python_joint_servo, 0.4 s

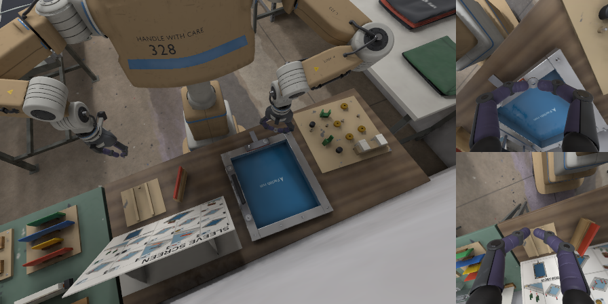R joints 93 55 -98 138 -85 -4 95, 260 -311 161, 0 0 -100, 20 98 0, 4, tips 0 -11 146, 0 10 146. L joints 71 40 -95 127 -85 -22 57, 256 250 76, 0 0 -100, 49 87 0, 13, tips 0 17 130, 0 -13 130. Torso joints 631. Base. Camera 648 37 836, -41 2 -91, 21 98 -7
right.servo_j([1.617, 0.962, -1.716, 2.416, -1.482, -0.069, 1.655])
right.gripper.move(0.004)
right.move_thumb(0.000, -0.011, 0.146)
right.move_index(0.000, 0.010, 0.146)
left.servo_j([1.245, 0.703, -1.657, 2.222, -1.486, -0.384, 1.001])
left.gripper.move(0.013)
left.move_thumb(0.000, 0.017, 0.130)
left.move_index(0.000, -0.013, 0.130)
torso.move(0.631)
base.move(0.000, 0.000, 0.000)

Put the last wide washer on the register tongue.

right.servo_j([1.616, 0.964, -1.716, 2.418, -1.481, -0.069, 1.655])
right.gripper.move(0.005)
left.servo_j([1.280, 0.365, -1.685, 1.993, -1.482, -0.342, 1.167])
left.gripper.move(0.000)
left.move_thumb(0.000, 0.012, 0.128)
left.move_index(0.000, -0.005, 0.126)
